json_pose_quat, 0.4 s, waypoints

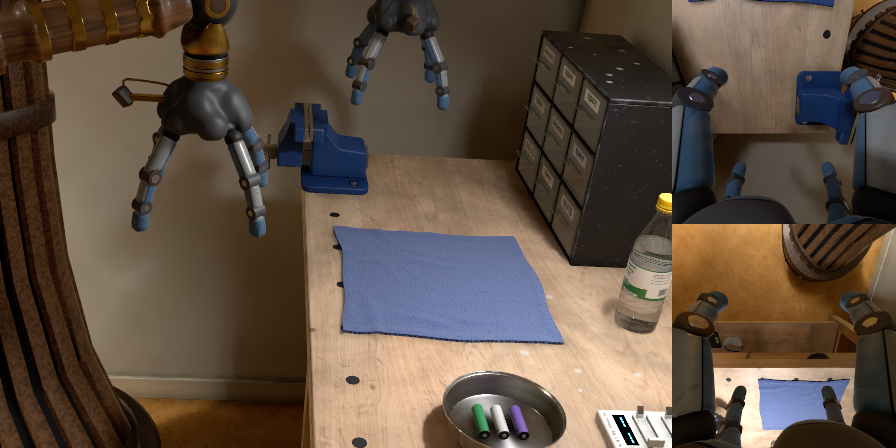R 489 88 1043, 0 0 -100, 0 100 0, 195, tips 0 -109 179, 109 0 179, 0 109 179, -109 0 179. L 406 623 1082, 0 0 -100, 0 -100 0, 195, tips 0 110 179, 110 0 179, 0 -110 179, -110 0 179. Camera 1332 -629 1586, -57 68 -46, 74 67 8
{"right": {"position": [0.489, 0.088, 1.043], "rotation": [0.001, 0.000, -1.000, 0.001], "gripper": 0.195, "thumb": [0.000, -0.109, 0.179], "index": [0.109, 0.000, 0.179], "middle": [0.000, 0.109, 0.179], "ring": [-0.109, 0.000, 0.179]}, "left": {"position": [0.406, 0.623, 1.082], "rotation": [0.002, 1.000, -0.001, 0.001], "gripper": 0.195, "thumb": [0.000, 0.110, 0.179], "index": [0.110, 0.000, 0.179], "middle": [0.000, -0.110, 0.179], "ring": [-0.110, 0.000, 0.179]}}

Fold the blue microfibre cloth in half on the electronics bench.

{"right": {"position": [0.491, 0.111, 1.047], "rotation": [0.001, 0.000, -1.000, 0.000], "gripper": 0.169, "thumb": [0.000, -0.094, 0.179], "index": [0.092, 0.000, 0.179], "middle": [0.000, 0.092, 0.179], "ring": [-0.092, 0.000, 0.179]}, "left": {"position": [0.429, 0.619, 1.081], "rotation": [0.001, 1.000, 0.000, 0.000], "gripper": 0.169, "thumb": [0.000, 0.095, 0.179], "index": [0.092, 0.000, 0.179], "middle": [0.000, -0.092, 0.179], "ring": [-0.092, 0.000, 0.179]}}
